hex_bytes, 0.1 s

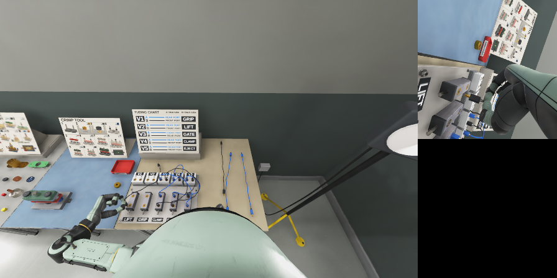R -444 786 257, 75 41 51, -56 1 83, 0, tips 24 46 130, 27 62 131, 8 54 74, -14 52 66. Base. Head 0 49. Camera 903, 0 75 66, 100 0 0

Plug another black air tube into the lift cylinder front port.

800800800800800800FEA800800800800800800800800800800800800800800800800800
